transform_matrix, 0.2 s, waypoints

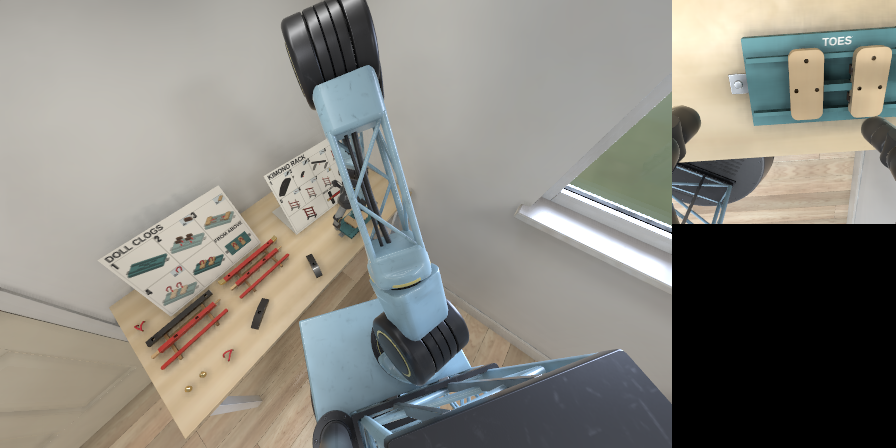R 593 -46 101, 1 -2 -100, 45 -89 2, 124, tips 0 -76 176, 30 125 157, 0 71 178, -30 124 158. Base. Camera 10 183 905, 56 -16 -81, -27 -96 0
matrix: 0.892 0.452 0.011 0.593 0.452 -0.892 -0.022 -0.046 0.000 0.025 -1.000 0.101; gripper: 0.124; thumb: 0.000 -0.076 0.176; index: 0.030 0.125 0.157; middle: 0.000 0.071 0.178; ring: -0.030 0.124 0.158
base: 0.000 0.000 0.000

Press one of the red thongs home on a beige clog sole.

matrix: 0.963 0.270 -0.001 0.527 0.270 -0.963 -0.015 0.044 -0.005 0.014 -1.000 0.101; gripper: 0.096; thumb: 0.000 -0.065 0.176; index: 0.030 0.124 0.157; middle: 0.000 0.053 0.178; ring: -0.030 0.125 0.157
